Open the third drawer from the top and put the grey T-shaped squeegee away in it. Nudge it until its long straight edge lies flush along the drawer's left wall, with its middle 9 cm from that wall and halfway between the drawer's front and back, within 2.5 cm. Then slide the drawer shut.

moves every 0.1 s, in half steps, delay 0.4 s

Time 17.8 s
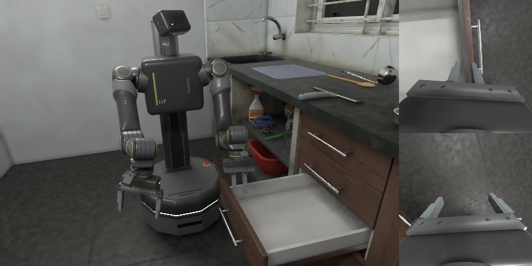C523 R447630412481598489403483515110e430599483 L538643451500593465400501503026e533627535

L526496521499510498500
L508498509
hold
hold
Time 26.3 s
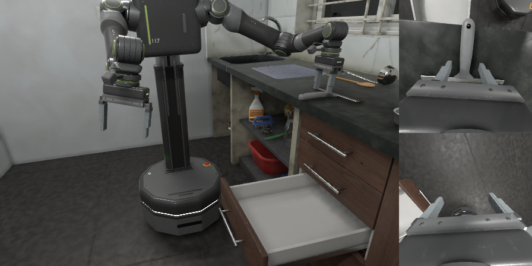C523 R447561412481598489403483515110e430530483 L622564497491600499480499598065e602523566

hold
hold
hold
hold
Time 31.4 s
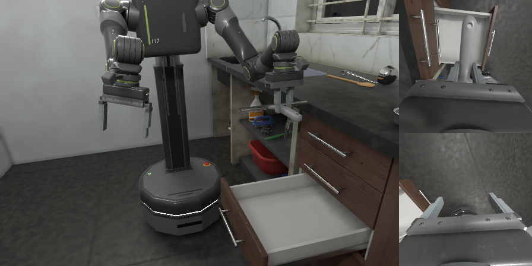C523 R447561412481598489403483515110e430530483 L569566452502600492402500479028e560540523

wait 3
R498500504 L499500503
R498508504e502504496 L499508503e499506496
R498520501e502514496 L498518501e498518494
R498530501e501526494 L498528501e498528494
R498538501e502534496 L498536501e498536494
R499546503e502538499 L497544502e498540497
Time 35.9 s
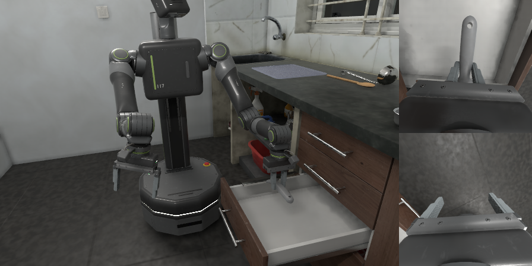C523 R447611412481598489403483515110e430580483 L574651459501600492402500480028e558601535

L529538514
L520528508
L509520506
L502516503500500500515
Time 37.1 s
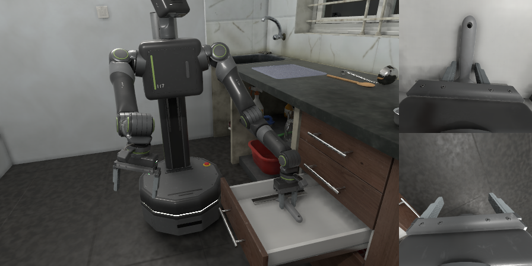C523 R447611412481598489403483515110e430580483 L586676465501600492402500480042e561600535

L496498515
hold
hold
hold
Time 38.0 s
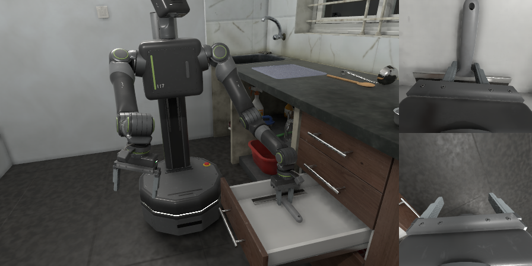C523 R447611412481598489403483515110e430580483 L585676471501600492402500480040e561604543

L496498512
L496498512
L496498512
L496498512
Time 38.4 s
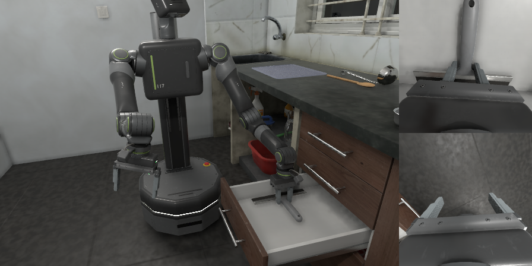C523 R447611412481598489403483515110e430580483 L584676473501600492402500480040e561605546

L499498513
L497498514
L498498501500500500497
L498500501503500501509
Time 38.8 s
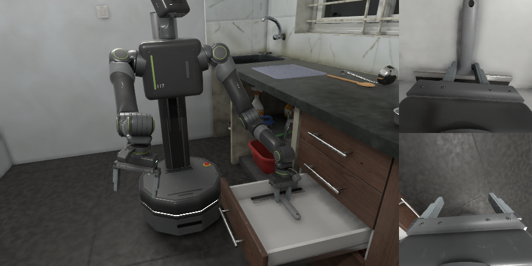C523 R447611412481598489403483515110e430580483 L584676475501600492402500480040e560606548

L498498501502500499490
L498498501500500500500
L499498503500500500514
hold
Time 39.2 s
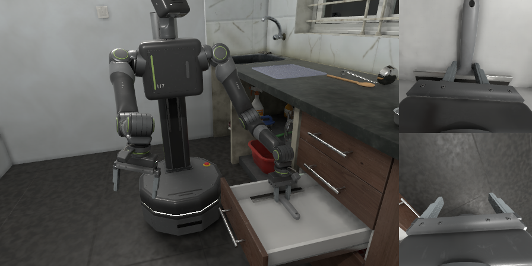C523 R447611412481598489403483515110e430580483 L584676475501600491402500480040e561606549

L498500508503500501507
hold
hold
L502482489
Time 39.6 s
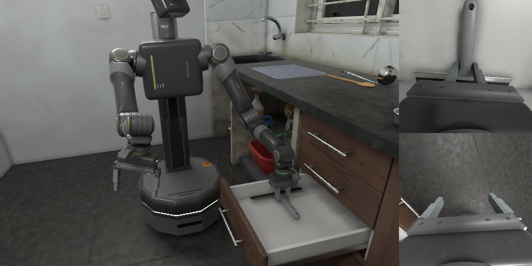C523 R447611412481598489403483515110e430580483 L584676475502599490402499480033e561606549

L503466476
L493444471
L478430474499500498500
L450434473498500497500
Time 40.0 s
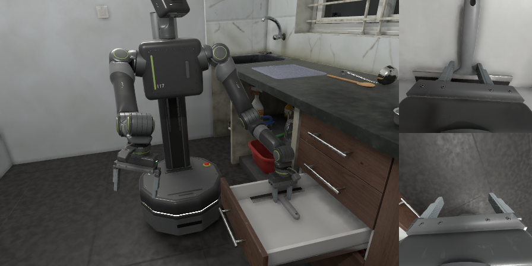C523 R447611412481598489403483515110e430580483 L584676476501600491402499480051e561606548

L424450474495500496500
L413456472493500497500
L410458471495500496467
L412458470495500496500
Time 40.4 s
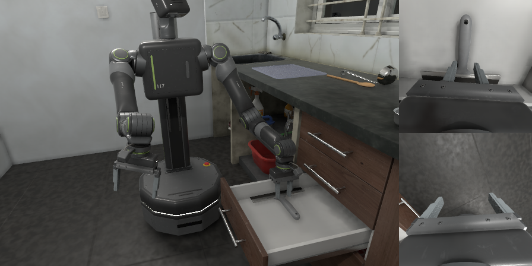C523 R447611412481598489403483515110e430580483 L581663469502600491402500480040e559605545

L412460470495500496500
L410464471495500496500
L409470472495500496500
L407480474497500495500
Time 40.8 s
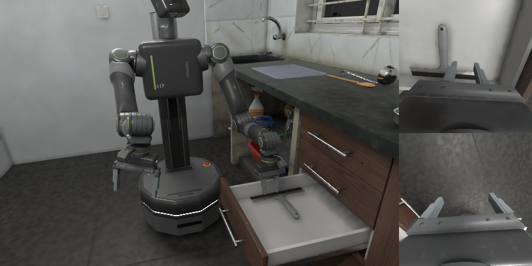C523 R447611412481598489403483515110e430580483 L562654462505599486402502480040e546608541

L405488475499500496500
L405494475501500494500
L408502475501500494500
L431524484499500496500
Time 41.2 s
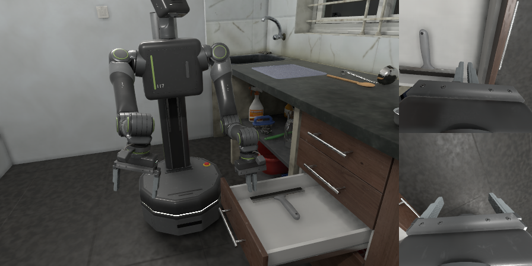C523 R447611412481598489403483515110e430580483 L542647456508598483402504479004e529608536

L461548493
L484556498
L497546502
L502524503
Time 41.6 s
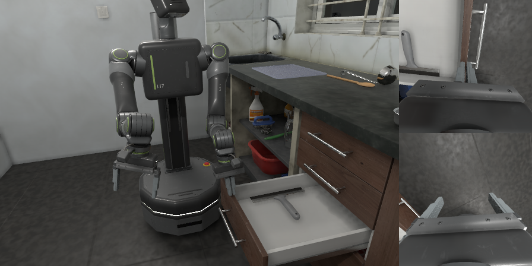C523 R447611412481598489403483515110e430580483 L522647450512598483403508479004e513605531

hold
L501498502
hold
hold
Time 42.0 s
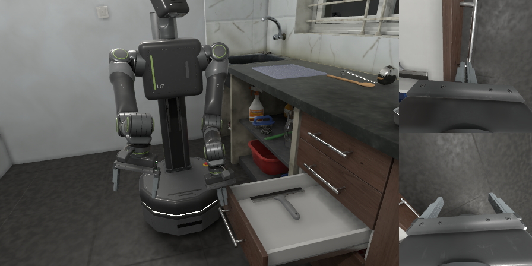C523 R447611412481598489403483515110e430580483 L518658449513598483403509479004e513605532

hold
L517498503499502496500
L534496504499502491500
L542496505499500488500
L547498509502500484500
L566500511503500476500
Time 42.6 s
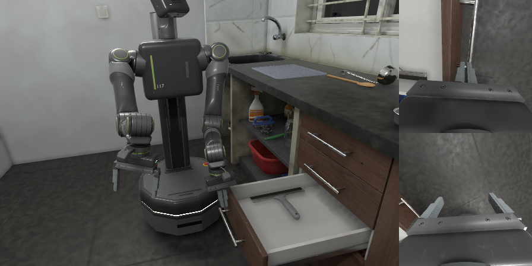C523 R447611412481598489403483515110e430580483 L519658449513598483403509479004e513605532

L578500515504500473500
R501498502 L589500517505500468500
L594500518507500464500
L597500519507500464500
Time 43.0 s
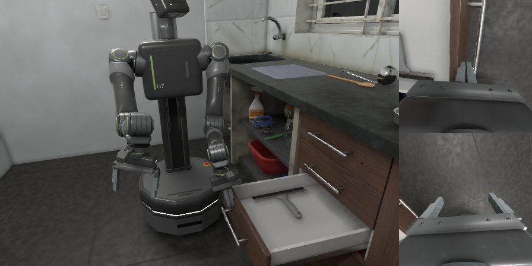C523 R447611412481598489403483516110e430580483 L528658451523596484404519480003e516606533

R499498503 L597500519505500465500
L597500519507500464500
L597500519507500464500
L594500518505500465500
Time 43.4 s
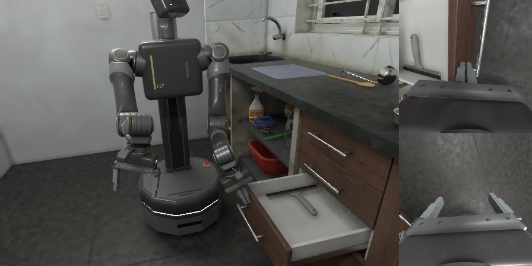C523 R447611412481598489403483515110e430580483 L547659455545589488411543482003e521608535

L594500518505500465500
L593500519508500466500
L593500519508500466500
L593500519506500467500
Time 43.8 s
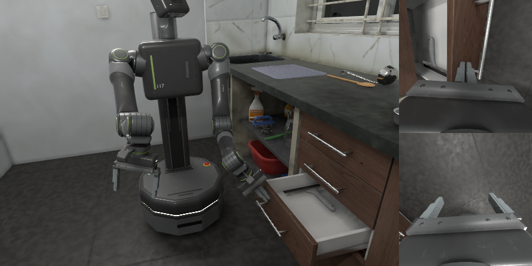C523 R447611412481598489403483515110e430580483 L568659459567574493426565484004e527608536

L590500519505500468500
L580500518505500472500
L566500516504500478500
L547498512503500486500
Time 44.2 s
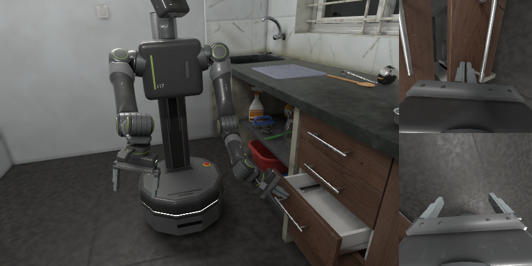C523 R447611412481598489403483515110e430580483 L589660463584554496446583489004e535607534

L533498509503500493500
L527498508502500496500
L526498509501500497500
L524498508
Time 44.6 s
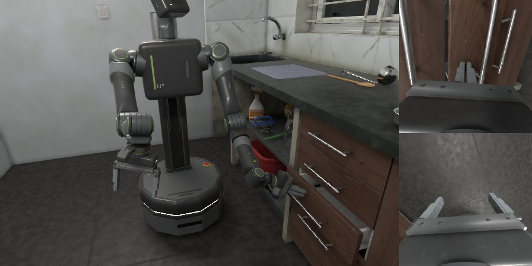C523 R447611412481598489403483515110e430580483 L606660466593536498464593492004e542602529

L520496508
L511496505
hold
hold
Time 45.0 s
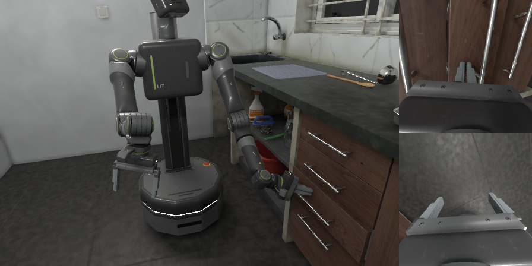C523 R447611412481598489403483515110e430580483 L612661468594533498467594493004e545600527

L498496504
hold
hold
hold
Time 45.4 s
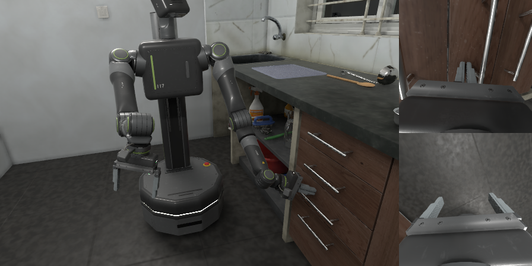C523 R447611412481598489403483515110e430580483 L614661468594533498467594493004e546600526

hold
L497494502
hold
hold
L498496504
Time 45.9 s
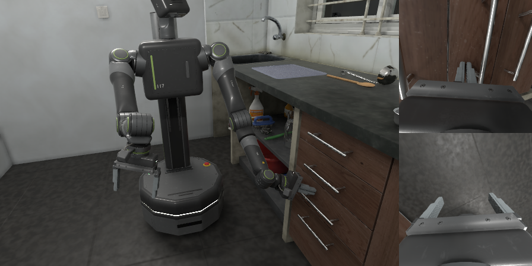C523 R447611412481598489403483515110e430580483 L614661468594533498467594493004e546600527

hold
hold
L473490504
L447486504500500500540
L424482506500500500540
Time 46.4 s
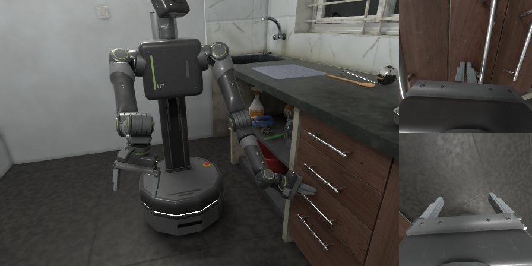C523 R447611412481598489403483515110e430580483 L614660468594533498467594493004e545600527

L411478505499500498540
L410480506499500498540
L416482504500500500540
L436486502500500500540
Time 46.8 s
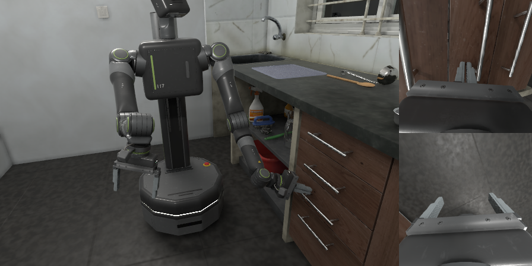C523 R447611412481598489403483515110e430580483 L606659468594534498466594493004e540606533

L456490503501500497540
L478492503501500497540
L494496502500500500540
L500498500500500500540
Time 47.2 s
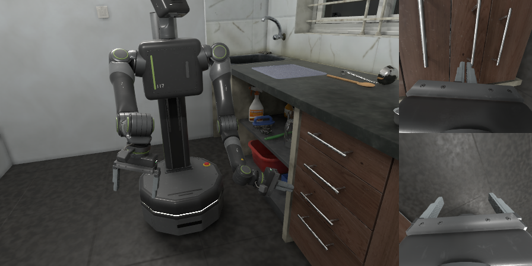C523 R447611412481598489403483515110e430580483 L587655469594534498466594493004e528610538

L500498500500500500530
hold
hold
hold
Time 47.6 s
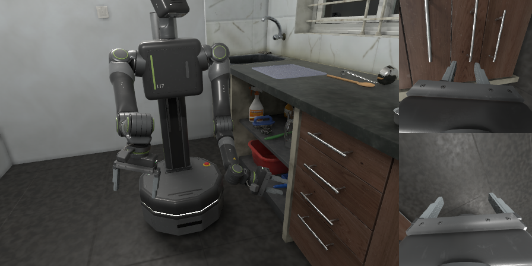C523 R447611412481598489403483515110e430580483 L583654469594533498467594493057e526610538

hold
L501500502
hold
hold
L500498500
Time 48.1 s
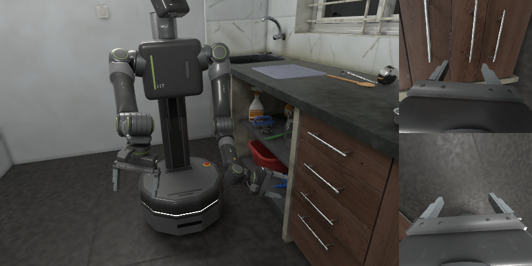C523 R447611412481598489403483515110e430580483 L583654469594533498467594493080e526610538

hold
hold
hold
hold
hold
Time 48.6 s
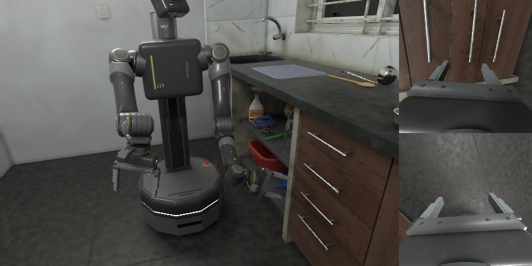C523 R447611412481598489403483515110e430580483 L583655469594533498467594493080e526609538

hold
hold
hold
hold
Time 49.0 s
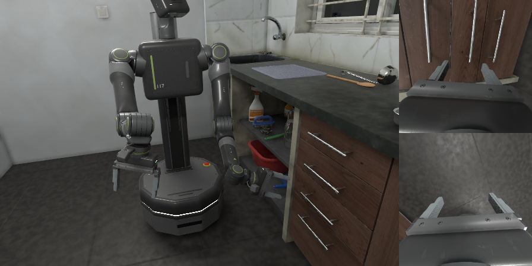C523 R447611412481598489403483515110e430580483 L583655469594533498467594493080e527609538

hold
hold
hold
hold
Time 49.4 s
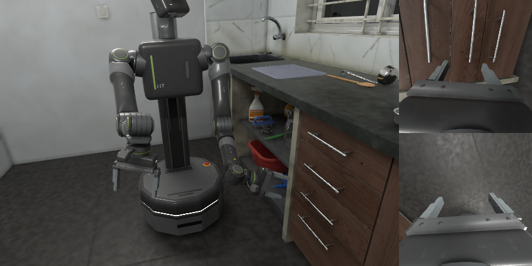C523 R447611412481598489403483515110e430580483 L583655469594533498467594493080e527609538

done
